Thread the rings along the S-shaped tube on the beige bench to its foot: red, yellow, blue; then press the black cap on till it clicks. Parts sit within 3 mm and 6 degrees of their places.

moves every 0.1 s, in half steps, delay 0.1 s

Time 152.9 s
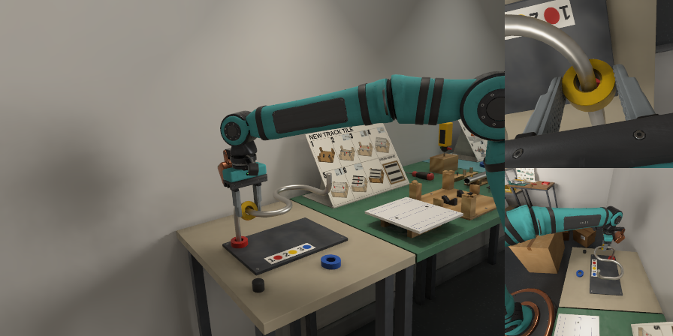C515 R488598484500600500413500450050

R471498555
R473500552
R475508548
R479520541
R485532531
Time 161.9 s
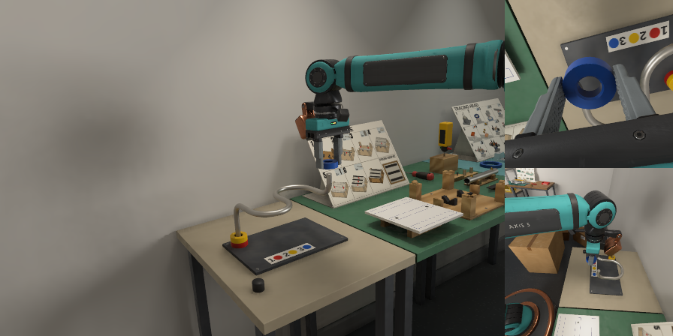C515 R547570489500600499412499452050

R513514546
R506520526
R502516513
R502512504
R502508501
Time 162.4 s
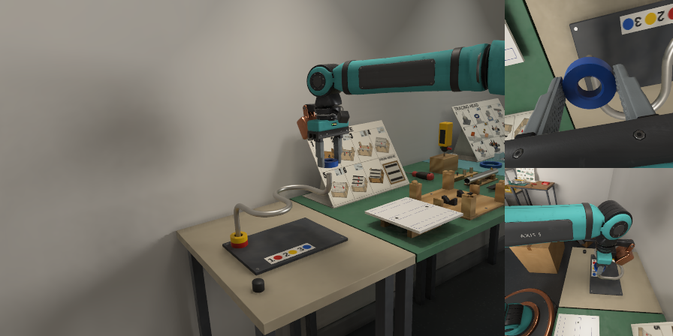C515 R549574498500600500413500451050

hold
hold
hold
R501510498
R501520498
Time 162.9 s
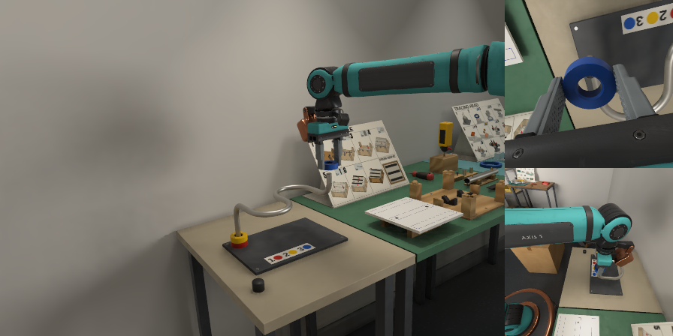C515 R549575498500600500413500451050

R501528498
R502530497
R502532497
R502532497
R502534497
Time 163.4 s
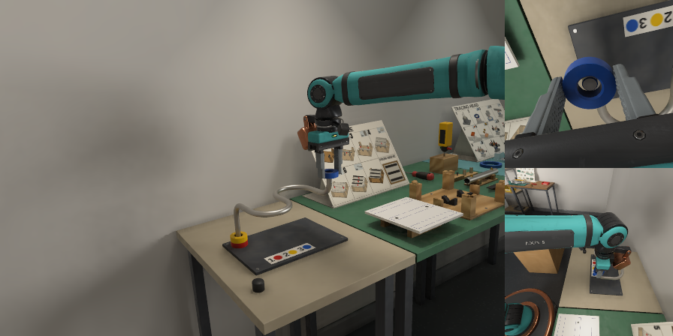C515 R549583498500600500413500451050

R501534498
R499538502
R497542505
R493542512
R489540519
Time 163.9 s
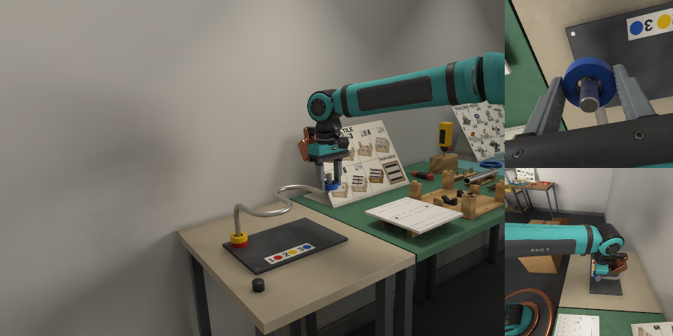C515 R548592499500600500413500451051

R484532528
R481526533
R476518542
R475512548500500500507
R472504553
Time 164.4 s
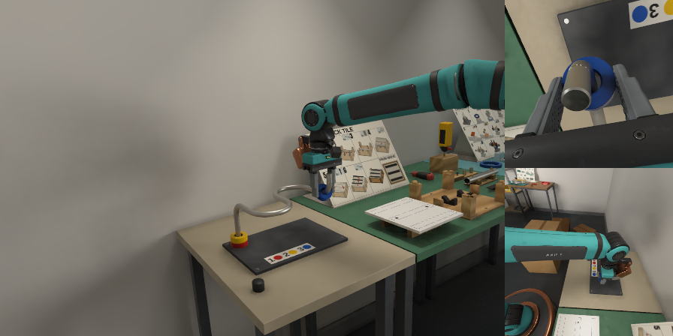C515 R543598508500600500413500451050

R472498553
R473496551502494501500
R471496551502480501500
R469496547502448501500
R465496544500416500500
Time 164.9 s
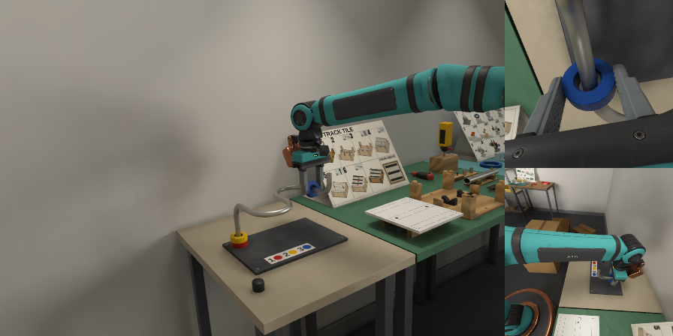C515 R537598519500600500420500440050

R457496538500392500500
R449496531500380500500
R441496521500376500500
R437496510500374500500
R438496495500374502500
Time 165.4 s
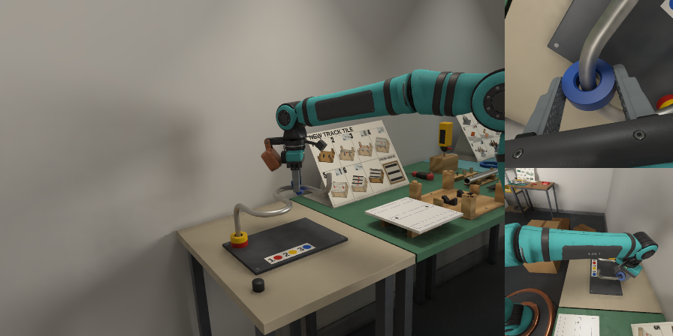C515 R524598525500600500509500400050

R440496483500374502500
R444496471500374500500
R448496462500374500500
R457494453500374500500
R465494447500374500500
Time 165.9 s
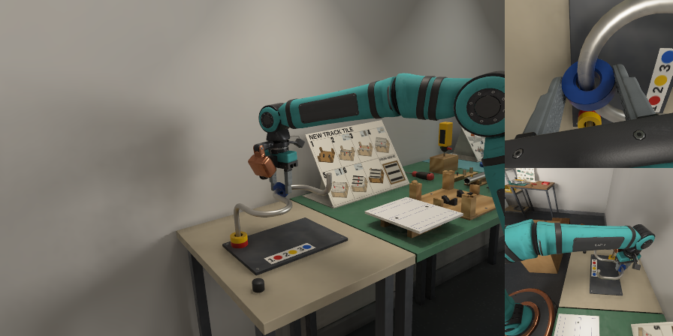C515 R512598518500600500588500452050

R477494438500374500500
R488494436500376500500
R500494439500382500500
R512494444500394500500
R520494445500428500500
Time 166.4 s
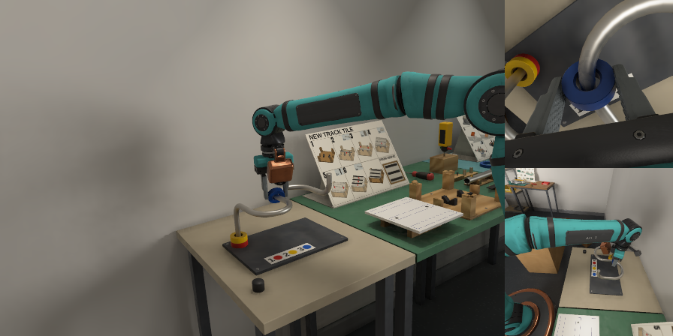C515 R511598507500600500594500534050

R528494444500464500500
R531494446500492500500
R531494446498512499500
R528494445498548499500
R522494444500582500500
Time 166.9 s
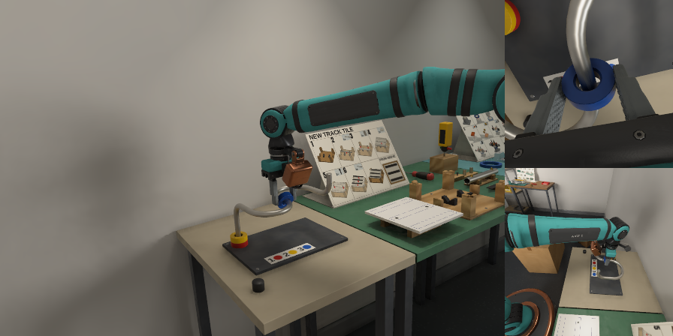C515 R517598495500600500592500539050

R514494441500606500500
R505494439500614500500
R494494439500618500500
R484494441500620502500
R471494444499620502500
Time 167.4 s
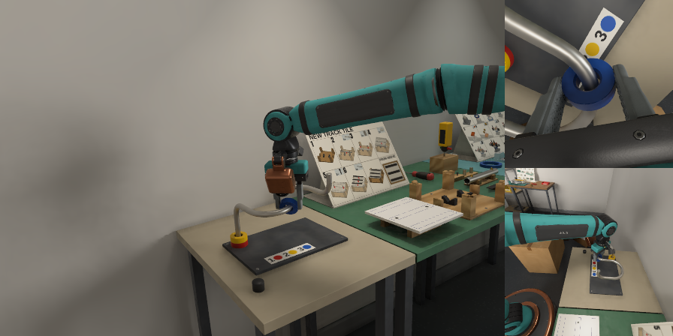C515 R517598481500600501589500454050

R462494450499620503500
R455492459498620501500
R448492468500620500500
R444492481500620500500
R440492490499622502500
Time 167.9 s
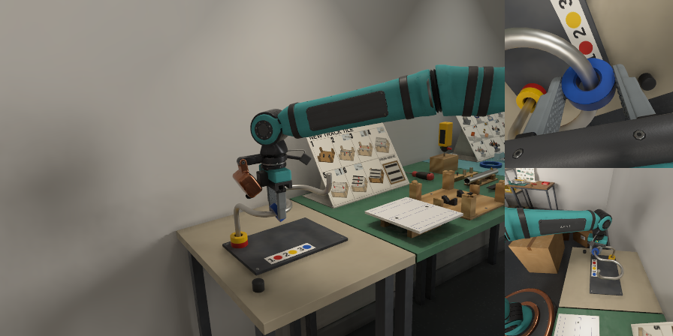C515 R506598473500600500515500401050

R439492503500624502500
R439494515500626502500
R443494526500622500500
R452494534500614500500
R461494541500590500500
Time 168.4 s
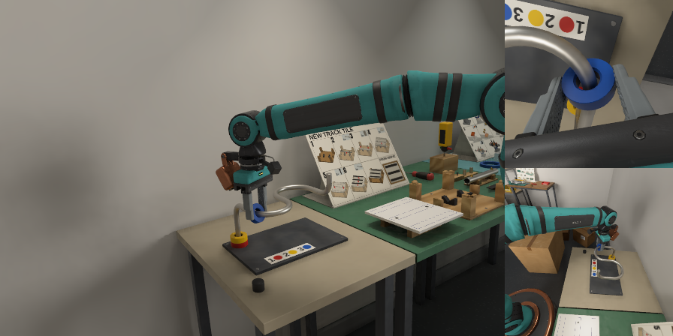C515 R493598477500600500428500430050

R467494546500556500500
R471494550500526500500
R471494555
R471494555
R472496553
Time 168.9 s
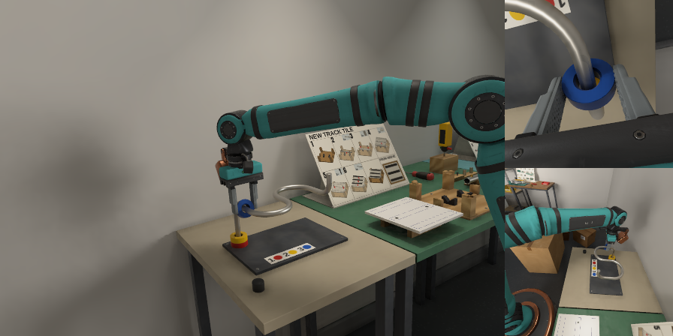C515 R485598488500600500413500451050

R474500550
R476508546
R480520539
R486538533502500501500
R491544525
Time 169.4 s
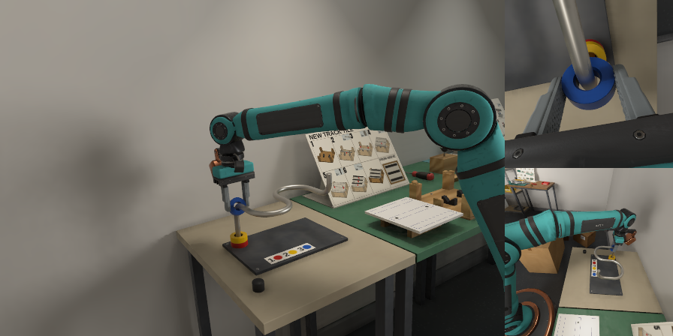C515 R480602498500600499413500451050

R496548511
R502550501488500493500
R503552495467500481500
R503554495446500470500
R503548495434500463500
